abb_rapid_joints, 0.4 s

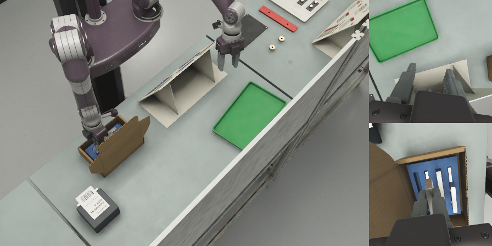R joints 28 28 20 127 -5 0 67, 321 -327 143, 7 -4 -100, -100 0 -7, 12. L joints 6 14 20 88 15 48 -38, 508 191 345, 20 -17 -97, -40 -91 8, 50. Torso joints 849. Base. Camera 1023 -636 1578, -32 37 -87, 71 70 4
T_ROB_R: MoveAbsJ [28.0,27.9,20.0,126.8,-4.9,0.4,66.8], vmax, fine, tool0;
T_ROB_R: g_MoveTo 11.6;
T_ROB_L: MoveAbsJ [5.8,14.2,20.0,88.2,14.8,47.9,-38.0], vmax, fine, tool0;
T_ROB_L: g_MoveTo 50.3;
Set_torso [848.5];
Set_base [0.0,0.0,0.0];

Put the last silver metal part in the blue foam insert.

T_ROB_R: MoveAbsJ [25.7,36.9,17.5,118.1,-1.3,6.9,65.4], vmax, fine, tool0;
T_ROB_R: g_MoveTo 0.0;
T_ROB_L: MoveAbsJ [5.7,13.8,21.1,87.0,14.3,48.5,-69.0], vmax, fine, tool0;
Set_base [0.1,-0.1,0.0];
